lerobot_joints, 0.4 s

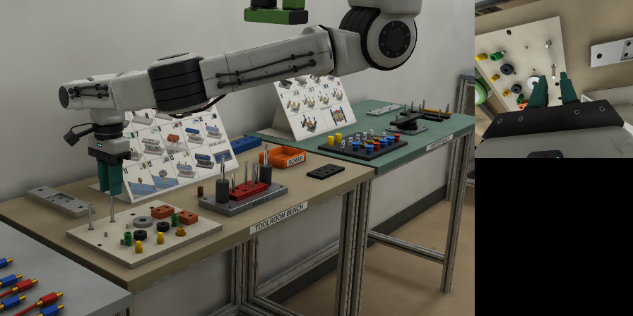R joints -61 79 98 68 -82 -79 81, 853 222 99, 0 0 -100, 100 -1 0, 26. Torso joints 529. Base. Camera -195 997 570, 62 -72 -30, -75 -66 2
{"j1.pos": -61.0, "j2.pos": 78.6, "j3.pos": 97.6, "j4.pos": 68.3, "j5.pos": -82.0, "j6.pos": -78.8, "j7.pos": 81.5, "grip.pos": 28, "t1.pos": 529.2, "forward.pos": 0.0, "left.pos": 0.0, "turn_left.pos": 0.0}

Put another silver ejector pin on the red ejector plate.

{"j1.pos": -60.4, "j2.pos": 76.3, "j3.pos": 98.1, "j4.pos": 66.2, "j5.pos": -80.5, "j6.pos": -77.2, "j7.pos": 82.5, "grip.pos": 1, "t1.pos": 529.2, "forward.pos": 0.0, "left.pos": 0.0, "turn_left.pos": 0.0}
